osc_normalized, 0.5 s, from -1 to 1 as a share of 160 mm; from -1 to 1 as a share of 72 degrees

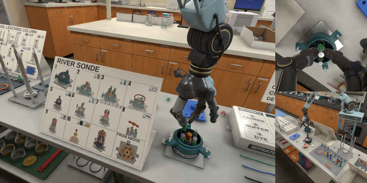R 448 -558 121, 1 -1 -100, 49 -87 1, 8, tips 0 -17 175, 30 94 176, 0 15 178, -30 96 176. Base. Camera 3 -413 480, 86 6 -51, 11 -99 6

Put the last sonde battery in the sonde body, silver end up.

[-0.001, 0.005, -0.071, -0.005, -0.011, 0.000, 1.00, 0.000, 0.000, 0.000, 0.000, 0.000, 0.000, 0.000, 0.000, 0.000, 0.000, 0.000, 0.000, 0.000, 0.000, 0.000]
